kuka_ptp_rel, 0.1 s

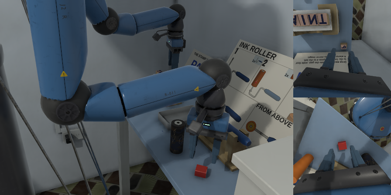R joints 7 -10 110 0 -100 -53, 370 -252 72, 0 0 -100, -72 69 0, 46. L joints 10 25 71 0 -97 -22, 578 301 101, -1 0 -100, 22 98 -1, 38. Torso joints 725. Base. Camera 7 -707 526, 36 81 -46, 92 -40 1

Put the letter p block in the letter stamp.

L: PTP_REL {A1 0.08, A2 0.70, A3 -3.09, A4 -0.08, A5 2.35, A6 4.17}
